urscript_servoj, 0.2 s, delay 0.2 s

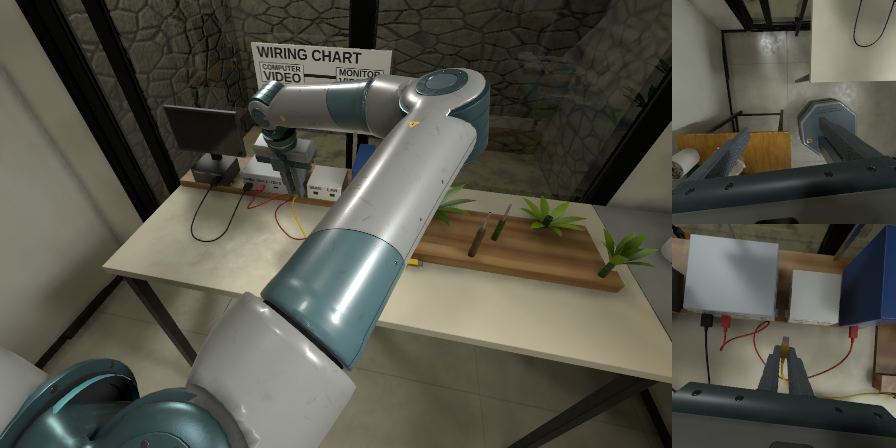R joints 107 33 -111 99 -92 73 -104, 683 -182 899, 25 -5 -97, -18 -98 0, 13. L joints -5 128 20 124 129 -79 39, 403 382 1086, 0 0 -100, 0 -100 0, 128. Torso joints 604. Base. Camera 46 -344 1397, 72 7 -69, 9 -100 0
servoj([1.8728, 0.5735, -1.9352, 1.7268, -1.6025, 1.2761, -1.8109]) # right
rq_move(228) # right
servoj([-0.0800, 2.2327, 0.3472, 2.1654, 2.2455, -1.3849, 0.6775]) # left
rq_move(0) # left
set_torso([0.604])
set_base([0.000, 0.000, 0.0000])

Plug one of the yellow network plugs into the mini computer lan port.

servoj([1.7990, 0.4631, -1.9229, 1.5935, -1.6271, 1.2301, -1.8743]) # right
rq_move(255) # right
servoj([-0.0791, 2.2323, 0.3475, 2.1656, 2.2465, -1.3853, 0.6775]) # left
set_base([0.000, 0.000, 0.0003])
